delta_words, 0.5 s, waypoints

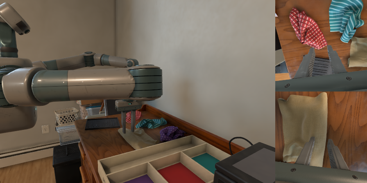R -43 359 799, 1 100 1, -92 1 -40, 37. L -35 271 1090, 0 100 0, 52 0 -85, 36. Base. Camera 423, 0 18 98, 100 -2 0

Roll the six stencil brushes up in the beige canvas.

R right 2 down 11 away 3 ccw 2 open 1 L left 1 away 1
